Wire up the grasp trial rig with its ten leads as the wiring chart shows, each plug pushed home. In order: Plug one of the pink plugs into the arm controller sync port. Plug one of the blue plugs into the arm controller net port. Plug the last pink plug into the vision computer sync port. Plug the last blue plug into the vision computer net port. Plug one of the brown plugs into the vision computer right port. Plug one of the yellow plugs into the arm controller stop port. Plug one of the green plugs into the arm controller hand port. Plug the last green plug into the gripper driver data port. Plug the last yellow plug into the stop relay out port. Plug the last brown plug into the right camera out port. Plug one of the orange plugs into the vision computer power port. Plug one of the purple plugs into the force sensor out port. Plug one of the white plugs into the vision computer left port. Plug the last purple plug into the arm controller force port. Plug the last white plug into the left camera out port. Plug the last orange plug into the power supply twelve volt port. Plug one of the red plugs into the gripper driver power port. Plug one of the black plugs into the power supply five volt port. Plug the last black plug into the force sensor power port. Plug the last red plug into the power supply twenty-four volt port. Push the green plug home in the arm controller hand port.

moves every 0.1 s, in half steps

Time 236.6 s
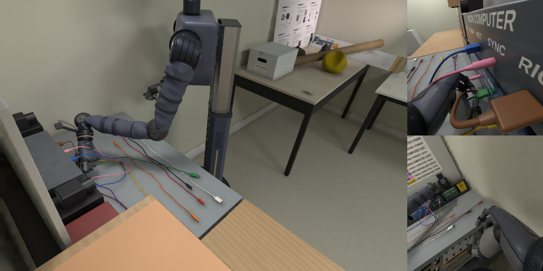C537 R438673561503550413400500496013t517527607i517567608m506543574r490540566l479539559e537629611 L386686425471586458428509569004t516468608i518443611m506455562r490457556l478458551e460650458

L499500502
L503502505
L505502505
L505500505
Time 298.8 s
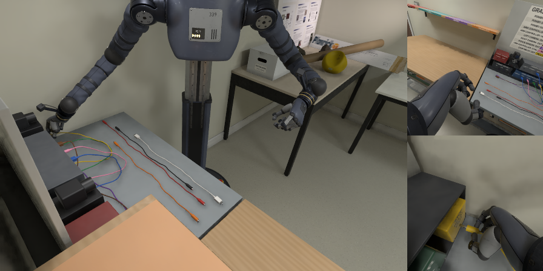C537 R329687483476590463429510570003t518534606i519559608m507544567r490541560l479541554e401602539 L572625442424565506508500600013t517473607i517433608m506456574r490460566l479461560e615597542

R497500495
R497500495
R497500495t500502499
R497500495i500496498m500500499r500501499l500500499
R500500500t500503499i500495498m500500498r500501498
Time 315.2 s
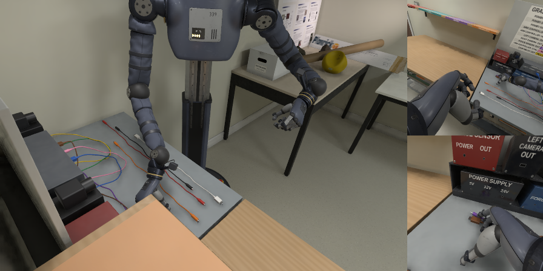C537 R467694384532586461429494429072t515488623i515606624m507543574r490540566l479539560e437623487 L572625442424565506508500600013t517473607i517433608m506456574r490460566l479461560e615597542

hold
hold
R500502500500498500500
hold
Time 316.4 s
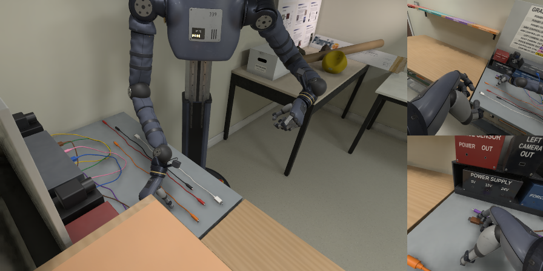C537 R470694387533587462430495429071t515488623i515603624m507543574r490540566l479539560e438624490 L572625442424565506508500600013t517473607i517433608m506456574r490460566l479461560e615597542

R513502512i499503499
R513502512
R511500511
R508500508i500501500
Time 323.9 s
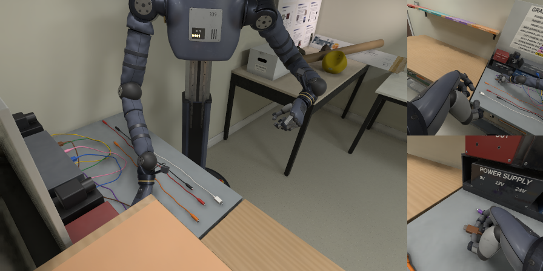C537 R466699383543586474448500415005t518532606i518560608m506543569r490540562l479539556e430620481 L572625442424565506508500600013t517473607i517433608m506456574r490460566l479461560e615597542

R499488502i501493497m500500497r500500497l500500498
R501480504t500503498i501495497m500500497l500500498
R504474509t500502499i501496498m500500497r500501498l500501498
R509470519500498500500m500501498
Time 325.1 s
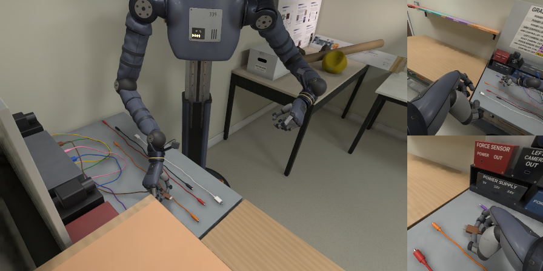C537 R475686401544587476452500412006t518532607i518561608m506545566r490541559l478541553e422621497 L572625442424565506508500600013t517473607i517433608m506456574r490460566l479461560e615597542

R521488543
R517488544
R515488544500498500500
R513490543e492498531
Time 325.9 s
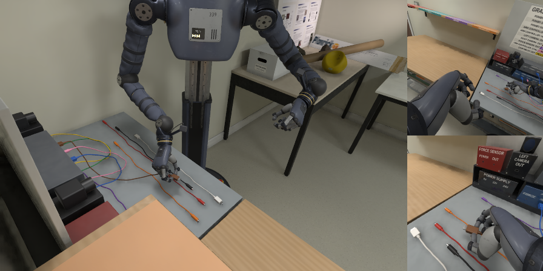C537 R481682421544587477454500411006t518532607i518561608m506545566r490541559l478541553e421621514 L572625442424565506508500600013t517473607i517433608m506456574r490460566l479461560e615597542

R506496547
R508496548500502500500e498492537
R508496548
R508496548500502500500
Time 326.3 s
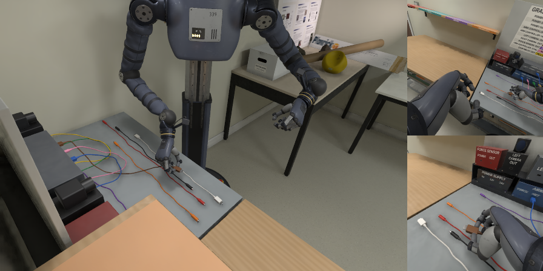C537 R482681432544587476452500412006t518532607i518561608m506545566r490541559l478541553e421619522 L572625442424565506508500600013t517473607i517433608m506456574r490460566l479461560e615597542

R508494548
R505494549500504500500
R501494548500506500500
R494494546500508500500e501484542
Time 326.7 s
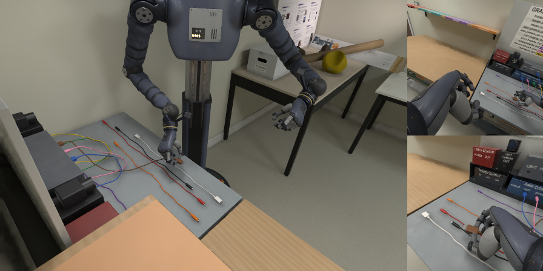C537 R483679442543587475449500414006t518532607i518561608m506545566r490541559l478541553e422617533 L572625442424565506508500600013t517473607i517433608m506456574r490460566l479461560e615597542

R485494546500510500500
R478494544500512500500
R472494540500514500500
R469496537500516500500
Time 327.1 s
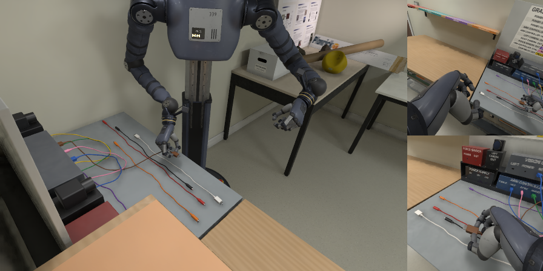C537 R478678452540587471441500419006t518532607i518561608m506545566r490541559l478541553e422612542 L572625442424565506508500600013t517473607i517433608m506456574r490460566l479461560e615597542

R466496534500518500500
R462496531500518500500
R461494529500518500500e495478532
R461496529500518500500
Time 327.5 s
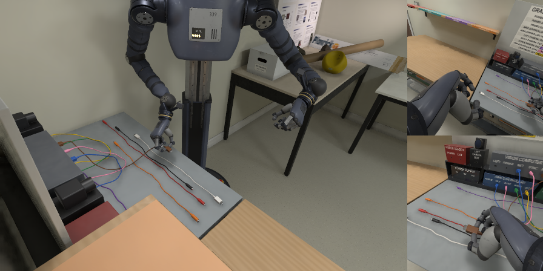C537 R469677458536587465431500428006t518532607i518561608m506545566r490541559l478541553e422607551 L572625442424565506508500600013t517473607i517433608m506456574r490460566l479461560e615597542

R463496529500518500500
R463494529500520500500
R463494527500520500500
R461494522499520502500
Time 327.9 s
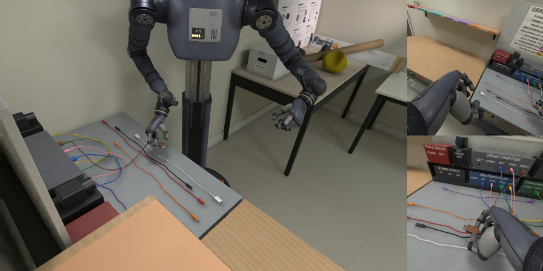C537 R461676464531587461421500439006t518532607i518560608m506545566r490541559l478541553e423602558 L572625442424565506508500600013t517473607i517433608m506456574r490460566l479461560e615597542

R459492520499522502500
R457492519500522500500e503482519
R456494517500522500500
R455494515500522500500
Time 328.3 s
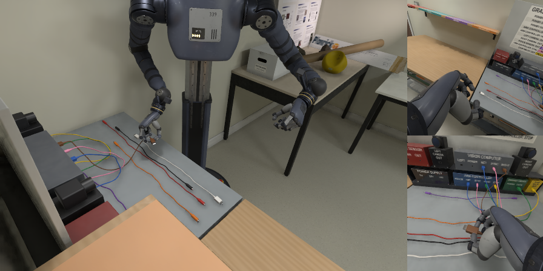C537 R451674468524587456412500453006t518532607i518560608m506545566r490541559l478541553e424598562 L572625442424565506508500600013t517473607i517433608m506456574r490460566l479461560e615597542

R454494516500524500500
R456492515500524500500
R457492513502524501500e506492510
R456494511502524501500
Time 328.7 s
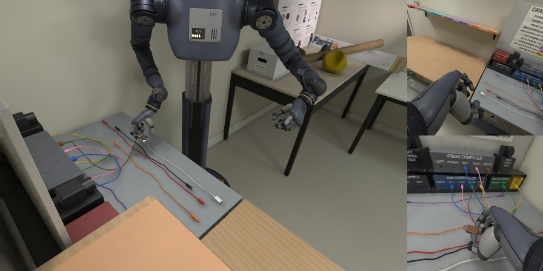C537 R441672471516587453405501470006t518532607i518560608m506545566r490541559l478541553e426595566 L572625442424565506508500600013t517473607i517433608m506456574r490460566l479461560e615597542

R456494511499522502500
R455494515499524502500e495492503
R456494515500524500500e478494496
R457492513500522500500
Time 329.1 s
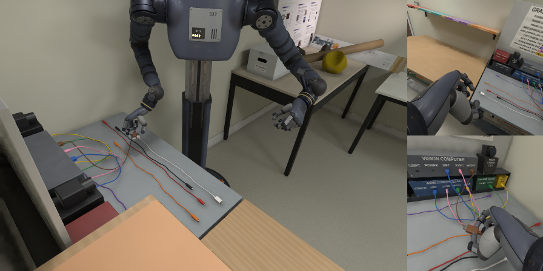C537 R431671474507587451401500487006t518532607i518560608m506545566r490541559l478541553e425593566 L572625442424565506508500600013t517473607i517433608m506456574r490460566l479461560e615597543

R457492513500522500500
R459490514500522500500e503494505
R458492516500522500500
R458494517500522500500
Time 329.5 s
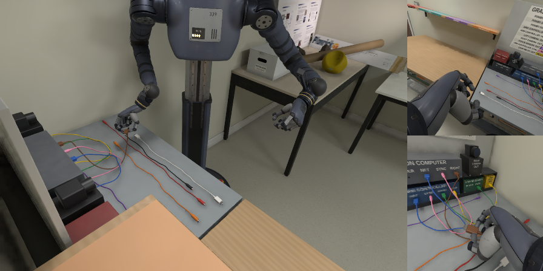C537 R421669477499587450400501503006t518532607i518560608m506545566r490541559l478541553e425592568 L572625442424565506508500600013t517473607i517433608m506456574r490460566l479461560e615597542

R457496519501520502500
R459496520501520502500
R460494518500520500500e501496504
R465494515500518500500
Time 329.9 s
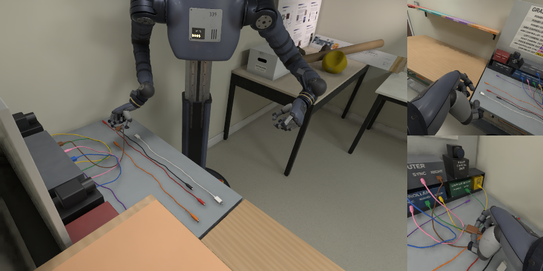C537 R412668481491587451402500518006t518532607i518560608m506545566r490541559l478541553e426591569 L572625442424565506508500600013t517473607i517433608m506456574r490460566l479461560e615597542

R470496512500514500500
R476498510500510500500
R483498508500508500500
R492500506
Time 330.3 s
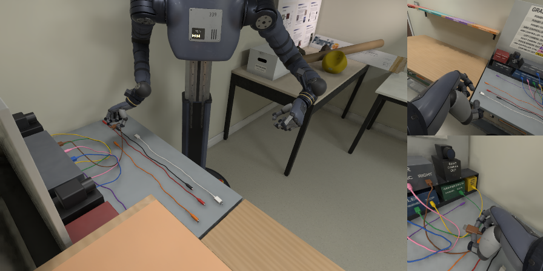C537 R407668483487587452403500526006t518532607i518560608m506545566r490541559l478541553e427590570 L572625442424565506508500600013t517473607i517433608m506456574r490460566l479461560e615597542

R498500501
hold
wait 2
R495500503500502500500
R488498507500504500500
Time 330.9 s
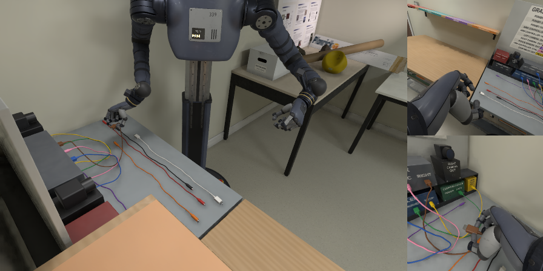C537 R406668483487587452403500526006t518532607i518560608m506545566r490541559l478541553e427590570 L572625442424565506508500600013t517473607i517433608m506456574r490460566l479461560e615597542

R480498511500506500500e491494502
R474498512500508500500
R467496516500512500500
R464496519500514500500
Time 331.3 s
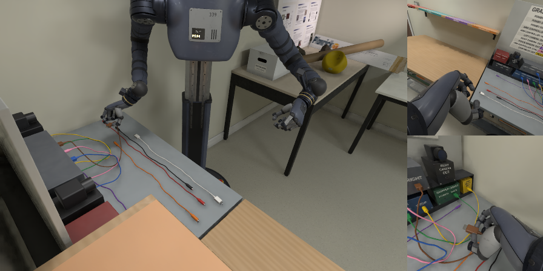C537 R401667486484587453405500532006t518532607i518560608m506545566r490541559l478541553e426589571 L572625442424565506508500600013t517473607i517433608m506456574r490460566l479461560e615598542

R461496520500514500500
R460498518502514501500e490494499
R459496514502514501500
R456494509499514502500
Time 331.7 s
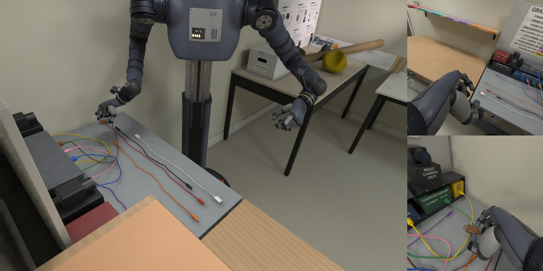C537 R392666490479587455409500542006t518532607i518560608m506545566r490541559l478541553e424587571 L572625442424565506508501600013t517473607i517433608m506456574r490460566l479461560e615597543

R458494503499514502500
R459494497500514500500
R458492493500514500500
R456492488500514500500e507526483
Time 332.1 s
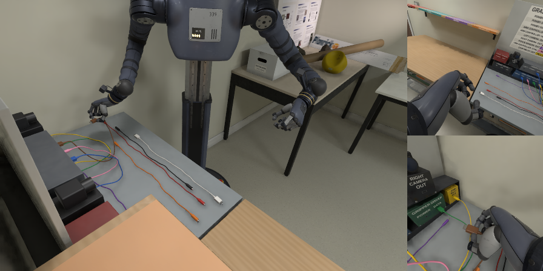C537 R382665490474587457414500551006t518532607i518560608m506545566r490541559l478541553e423589569 L572625442424565506508500600013t517473607i517433608m506456574r490460566l479461560e615597542

R457492484500514500500
R459492483500514500500
R460492479500512500500
R463492475502512501500
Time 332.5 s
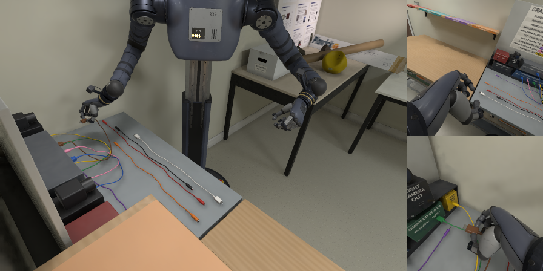C537 R373663486470587460420500560006t518532607i518560608m506545566r490541559l478541553e422595564 L572625442424565506508500600013t517473607i517433608m506456574r490460566l479461560e615597543

R464492473502510501500
R466492472502508501500e476520466
R469494469502508501500
R470494467501508502500
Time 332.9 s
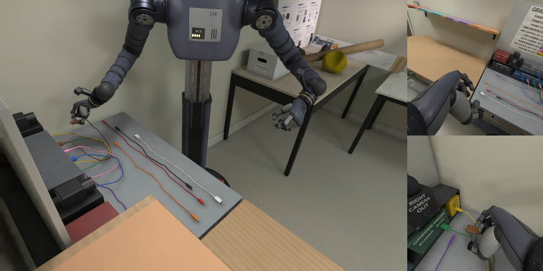C537 R365662479467587463424499565006t518532607i518560608m506545566r490541559l478541553e418600556 L572625442424565506508500600013t517473607i517433608m506456574r490460566l479461560e615597542

R472494465502506501500
R473492463502504501500e473516462
R473492463502504501500
R475494464502504501500
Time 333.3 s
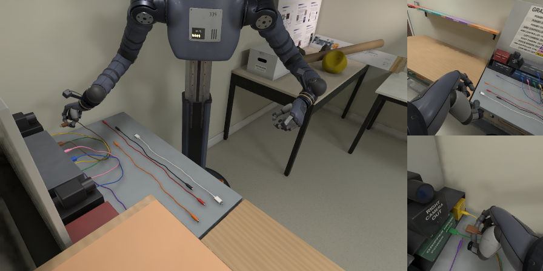C537 R359660472465587466427498568006t518532607i518560608m506545566r490541559l478541553e413605548 L572625442424565506508500600013t517473607i517433608m506456574r490460566l479461560e615597543

R473496463502504501500
R470498465502504501500
R473498470
R479500478e482502476
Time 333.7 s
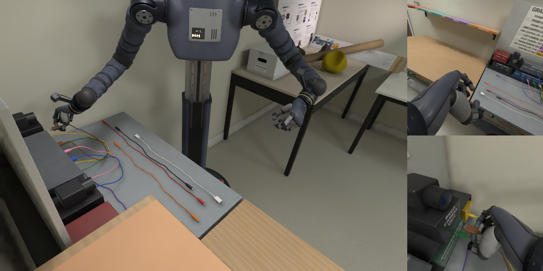C537 R353660464464588468429497570006t518532607i518560608m506545566r490541559l478541553e409608539 L572625442424565506508500600013t517473607i517433608m506456574r490460566l479461560e615597543

R484500483
R489500489
hold
hold
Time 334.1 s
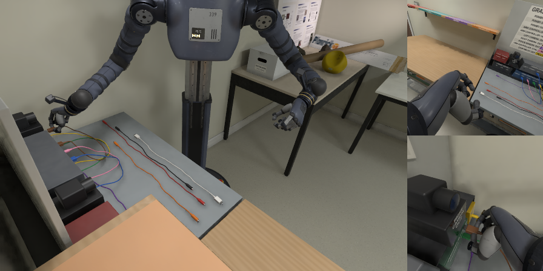C537 R351660462464588468429497570006t518532607i518560608m506545566r490541559l478541553e407608536 L572625442424565506508500600013t517473607i517433608m506456574r490460566l479461560e615597542

R501500498
hold
R500500500
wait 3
R500500500
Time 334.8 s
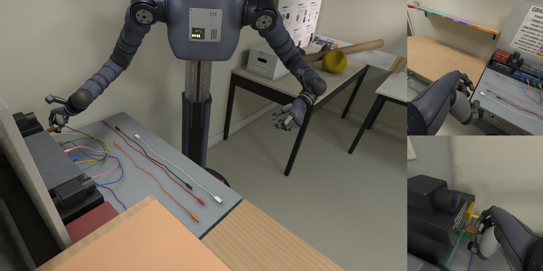C537 R351660461464587467429497570006t518532607i518560608m506545566r490541559l478541553e407608536 L572625442424565506508500600013t517473607i517433608m506456574r490460566l479461560e615597542

R499500498499498498500
R497502495
R497502495499498498500
hold
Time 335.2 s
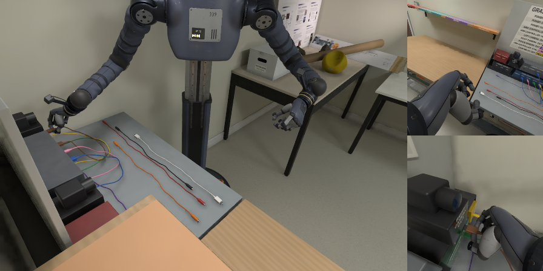C537 R350660460466588466428499569006t518532607i518560608m506545566r490541559l478541553e407608536 L572625442424565506508500600013t517473607i517433608m506456574r490460566l479461560e615597542

R499500498501500498500
hold
hold
R500500500
R500500500498500499500
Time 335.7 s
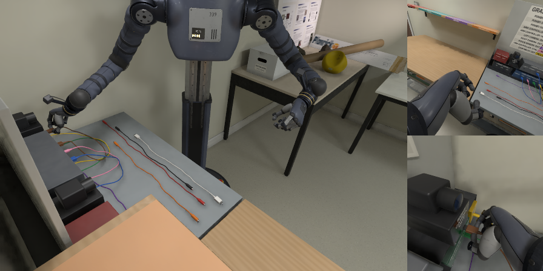C537 R350660460467588466428499569006t518532607i518560608m506545566r490541559l478541553e407608535 L572625442424565506508500600013t517473607i517433608m506456574r490460566l479461560e615597542

hold
hold
hold
R501498498
hold
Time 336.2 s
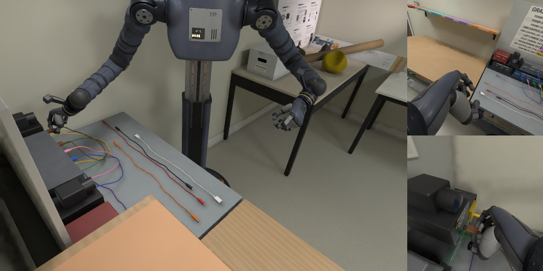C537 R350660460467588466428500569006t518532607i518560608m506545566r490541559l478541553e407608536 L572625442424565506508500600013t517473607i517433608m506456574r490460566l479461560e615597542

R501498498
R499498498
hold
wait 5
R498500501
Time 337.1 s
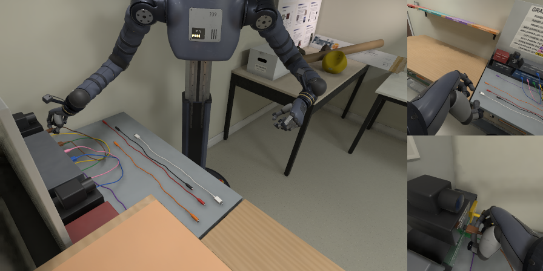C537 R350660460467588466428500569006t518532607i518560608m506545566r490541559l478541553e406608535 L572625442424565506508500600013t517473607i517433608m506456574r490460566l479461560e615597542

hold
R498500499
R499500498
R497500495
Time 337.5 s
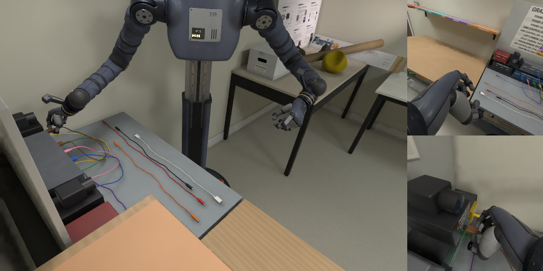C537 R350660459467588466428500569006t518532607i518560608m506545566r490541559l478541553e406608535 L572625442424565506508500600013t517473607i517433608m506456574r490460566l479461560e615597542

hold
R497500497
hold
R497500497
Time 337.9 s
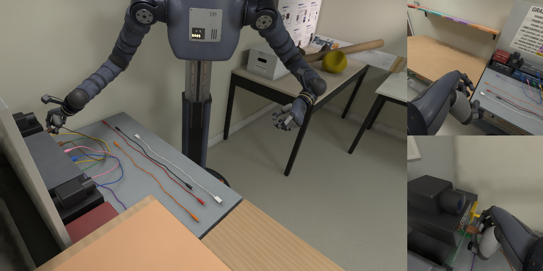C537 R349660459467588466428500569006t518532607i518561608m506545566r490541559l478541553e406608534 L572625442424565506508501600013t517473607i517433608m506456574r490460566l479461560e615597542

R497500497t501502499i501494497
Rt501503499m500500499r500501499l500500499
Rt501504498i501493496m500500498r500501498
Rt501505498l500500498
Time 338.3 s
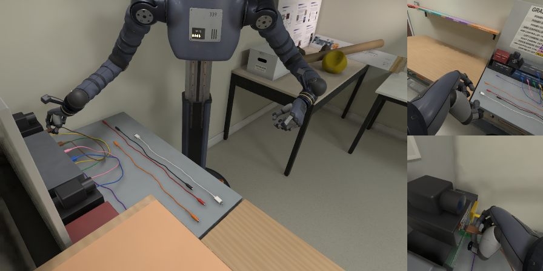C537 R349660459467588466428500569006t518532607i518560608m506545565r490542558l478541552e406608534 L572625442424565506508501600013t517473607i517433608m506456574r490460566l479461560e615597542

Ri501492496m500500498r500501498
Rt502510495i503488493m500500499r500501499
R497500497t502514493i503485491
Rt502515493i503484491
Rl500501500
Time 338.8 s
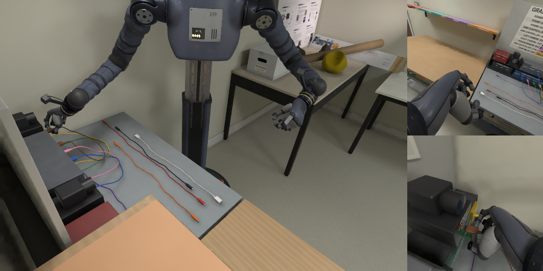C537 R349660459467588466428500569005t518532606i520560608m506545563r490543556l478541551e406608534 L572625442424565506508501600013t517473607i517433608m506456574r490460566l479461560e615597542

Rm500500499
R497500495t503515492
hold
hold
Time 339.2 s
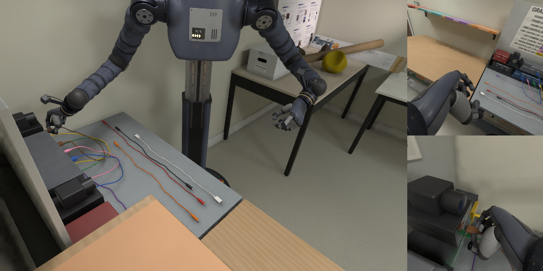C537 R349660459467588466428500569005t518532606i518560608m506545563r490543556l478542551e406608534 L573625442424565506508501600013t517473607i517433608m506456574r490460566l479461560e615597542

hold
hold
hold
R495500496
hold
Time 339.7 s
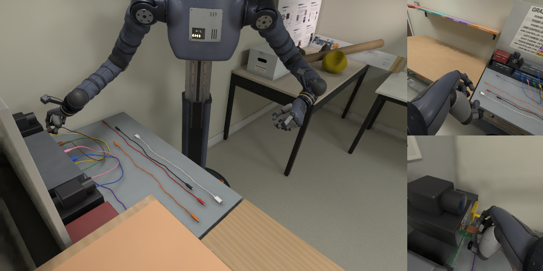C537 R349660459467588466428500569005t518532606i518559608m506545563r490543556l478542551e406608534 L573625442424565506508501600013t517473607i517433608m506456574r490460566l479461560e615597542

hold
R495500495
hold
hold
R495500495
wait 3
R493500494
R492500492
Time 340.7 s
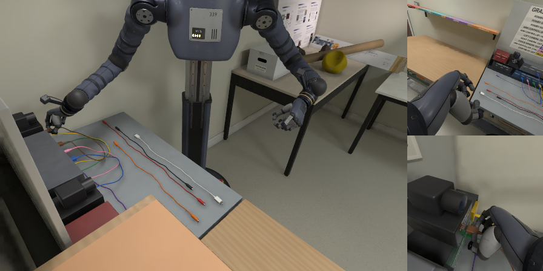C537 R349660459467588466428500569005t518532606i518560608m506545563r490543556l478542551e406608534 L573625442424565506508501600013t517473607i517433608m506456574r490460566l479461560e615597542

hold
R492500492
R491500489
hold
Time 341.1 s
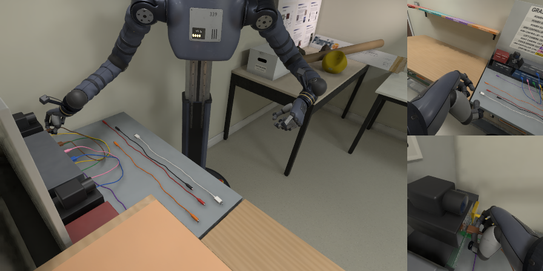C537 R348660458467588466428500569004t518533606i518560608m506545563r490543556l478542551e406608533 L573625442424565506508501600013t517473607i517433608m506456574r490460566l479461560e615597542

R491500489
R491500489
hold
R492500492
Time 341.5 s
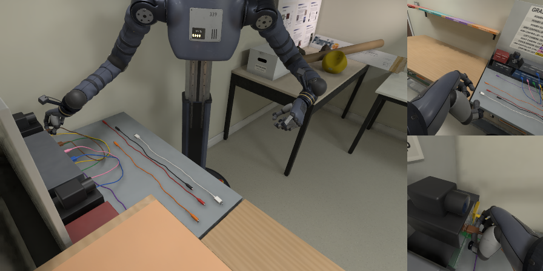C537 R348660457467588466428500569004t518533606i518560608m506545563r490543556l478542551e405608532 L573625442424565506508501600013t517473607i517433608m506456574r490460566l479461560e615597542

R491500489
hold
R491500489
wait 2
R493500494
